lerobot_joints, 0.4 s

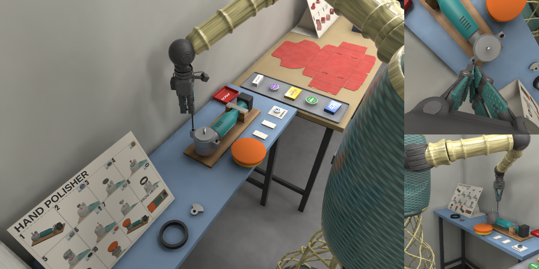R joints 105 35 60 102 99 66 -150, 743 -118 208, 0 0 -100, -53 85 1, 4. Torso joints 802. Base. Camera 162 527 929, 44 -55 -71, -80 -59 -4
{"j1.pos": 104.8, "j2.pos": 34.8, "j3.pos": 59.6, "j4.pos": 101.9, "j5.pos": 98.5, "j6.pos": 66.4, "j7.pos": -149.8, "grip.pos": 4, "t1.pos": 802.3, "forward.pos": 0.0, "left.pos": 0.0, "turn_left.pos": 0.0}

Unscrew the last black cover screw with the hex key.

{"j1.pos": 105.3, "j2.pos": 34.9, "j3.pos": 58.9, "j4.pos": 101.8, "j5.pos": 98.9, "j6.pos": 65.9, "j7.pos": -138.2, "grip.pos": 0, "t1.pos": 802.3, "forward.pos": 0.0, "left.pos": 0.0, "turn_left.pos": 0.0}
